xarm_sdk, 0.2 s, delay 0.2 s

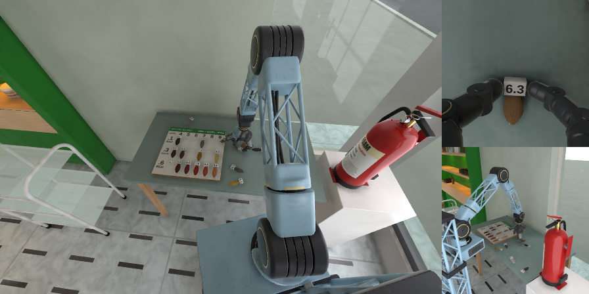R 677 -100 24, 0 0 -100, 72 69 0, 29, tips 0 -27 176, 30 124 157, 0 25 179, -30 121 160. Camera 14 186 916, 61 -14 -78, -23 -97 0
arm.set_servo_cartesian([676.6, -99.9, 24.1, -180.0, -0.1, 134.0])
arm.set_gripper_position(162)
arm.move_thumb(0.0, -27.2, 175.9)
arm.move_index(30.3, 124.2, 157.1)
arm.move_middle(0.0, 25.2, 178.5)
arm.move_ring(-30.3, 120.9, 160.4)

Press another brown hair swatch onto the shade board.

arm.set_servo_cartesian([676.4, -99.9, 24.4, -180.0, 0.0, 134.0])
arm.set_gripper_position(52)
arm.move_thumb(0.0, -20.4, 174.2)
arm.move_index(30.3, 122.2, 159.1)
arm.move_middle(0.0, 13.1, 175.0)
arm.move_ring(-30.3, 122.9, 158.4)
